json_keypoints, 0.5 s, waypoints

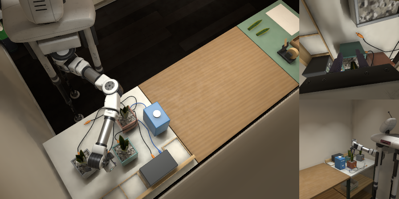R 828 87 139, -14 23 -96, -92 -39 4, 40. Base. Camera 1114 162 1465, -39 16 -91, 31 95 4
{"arm": {"points": [844.6, 59.9, 254.3, 856.1, 99.4, 137.6, 800.6, 75.6, 139.7]}, "base": [0.0, 0.0, 0.000]}

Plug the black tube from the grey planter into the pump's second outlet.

{"arm": {"points": [829.7, 64.1, 187.2, 845.1, 107.4, 72.2, 787.4, 89.6, 73.7]}, "base": [0.2, 0.0, 0.000]}
